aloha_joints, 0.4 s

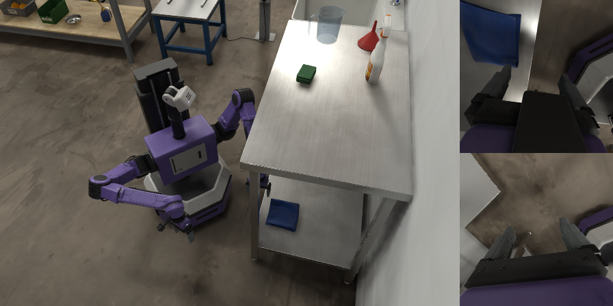R joints 140 46 54 110 -39 -92 -31, 491 -194 459, 18 0 -98, -92 -35 -16, 86. L joints 166 13 5 125 -8 -51 -14, 412 249 366, 0 0 -100, -71 -71 0, 94. Torso joints 114. Camera 1306 -314 1951, -58 27 -77, 48 88 -5
[2.896, 0.234, 0.087, 2.175, -0.131, -0.894, -0.250, 1.00, 2.447, 0.801, 0.940, 1.911, -0.673, -1.606, -0.537, 0.91, 0.114]

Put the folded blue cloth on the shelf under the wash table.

done
